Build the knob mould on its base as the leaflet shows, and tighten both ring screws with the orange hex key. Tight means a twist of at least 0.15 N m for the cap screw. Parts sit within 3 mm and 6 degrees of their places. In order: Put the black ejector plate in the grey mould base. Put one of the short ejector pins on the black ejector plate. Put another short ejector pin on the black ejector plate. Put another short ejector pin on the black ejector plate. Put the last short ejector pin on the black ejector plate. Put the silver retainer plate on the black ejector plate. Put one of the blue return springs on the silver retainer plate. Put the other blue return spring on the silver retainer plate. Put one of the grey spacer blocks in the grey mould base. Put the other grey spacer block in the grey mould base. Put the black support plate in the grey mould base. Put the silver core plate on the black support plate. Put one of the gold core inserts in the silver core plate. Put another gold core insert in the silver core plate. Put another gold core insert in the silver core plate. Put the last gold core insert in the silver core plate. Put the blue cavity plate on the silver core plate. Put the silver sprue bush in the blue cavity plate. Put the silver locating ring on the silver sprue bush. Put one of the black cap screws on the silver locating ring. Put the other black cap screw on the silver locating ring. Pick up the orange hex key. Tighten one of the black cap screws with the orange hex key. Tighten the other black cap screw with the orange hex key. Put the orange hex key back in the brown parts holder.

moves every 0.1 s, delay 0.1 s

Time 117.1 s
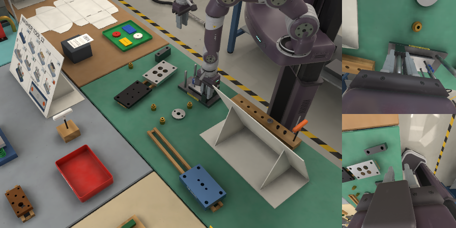C547 R516738619500600500571500570030e547617616 L542767526501600500429500571026e552641525

L501501500e500503501
Le499502501
hold
hold
L501497500
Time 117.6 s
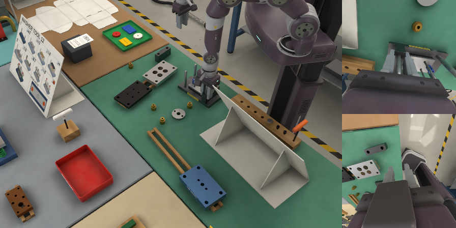C547 R516737619500600500571500570030e547617616 L542767526501600500429500571026e552641525

hold
hold
hold
hold
hold
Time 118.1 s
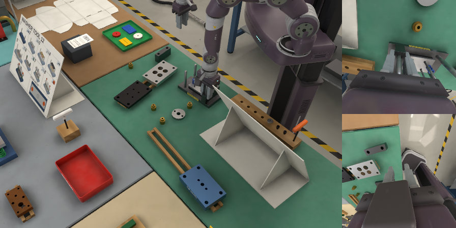C547 R516738619500600500571500570030e547617616 L542767526501600500429500571026e552641525

hold
hold
L501497500501500500514
L501499500500500500512
hold
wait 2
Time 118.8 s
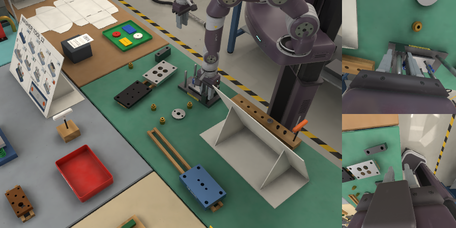C547 R516738619500600500571500570030e547617616 L542767526501600500429500571038e553641525

hold
hold
R499501499500492500504 L502493500e505494500
R496503499500484500500 L502485500500500501500e509486500
R492508498500476500500 L502472499
R489513496500469500503 L501461498
